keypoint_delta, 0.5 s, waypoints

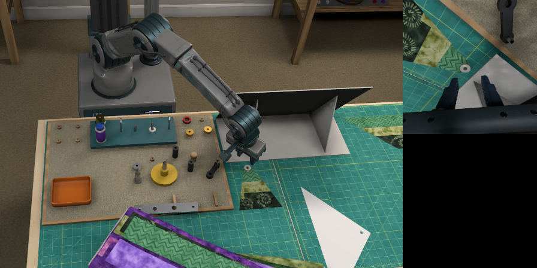R 242 1162 961, 19 95 24, -79 0 62, 38. Base. Camera 1223, 7 74 67, 100 -9 0

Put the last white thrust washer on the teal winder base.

R511507504506499498499500503 B500500500
